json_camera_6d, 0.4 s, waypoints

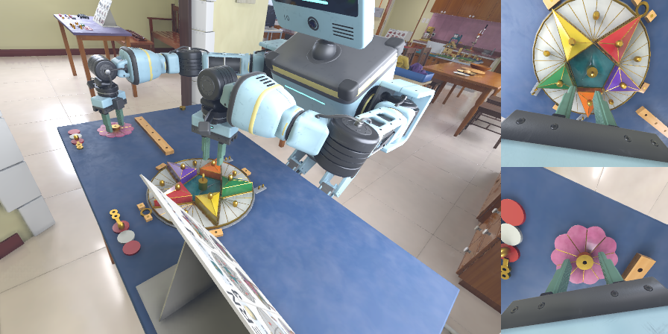R -508 -156 914, -13 80 58, 28 -54 80, 51. L -104 -25 676, -14 80 59, -90 -35 25, 34. Base. Camera 495, 14 -80 -58
{"right": {"position": [-0.508, -0.156, 0.914], "rotation": [-0.952, -0.265, 0.150, 0.275, -0.537, 0.797], "gripper": 0.051}, "left": {"position": [-0.104, -0.025, 0.676], "rotation": [-0.401, 0.494, -0.772, -0.905, -0.345, 0.249], "gripper": 0.034}, "base": [0.000, 0.000, 0.000]}

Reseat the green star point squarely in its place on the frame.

{"right": {"position": [-0.508, -0.156, 0.914], "rotation": [-0.952, -0.265, 0.150, 0.275, -0.537, 0.797], "gripper": 0.051}, "left": {"position": [-0.052, -0.002, 0.676], "rotation": [-0.627, 0.389, -0.675, -0.768, -0.459, 0.448], "gripper": 0.034}, "base": [0.000, 0.000, 0.000]}
